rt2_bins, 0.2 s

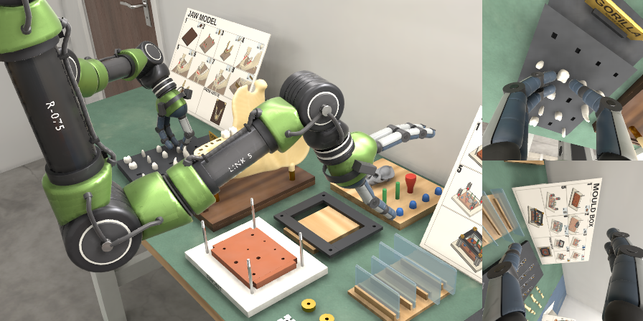R 586 -334 261, 86 -18 -48, 49 -1 87, 126, tips 0 -75 146, 12 74 147, -12 74 147. L 540 404 48, 0 0 -100, 33 -95 0, 19, tips 0 19 146, 12 -18 147, -12 -18 146. Base. Camera -93 -938 809, 45 74 -49, 82 -57 -10

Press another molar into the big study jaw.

0 128 128 128 128 128 128 0 128 128 128 128 128 128 128 128 128 128 128 125 128 128 128 216 128 128 128 128 128 128 128 128 128 128 128 128
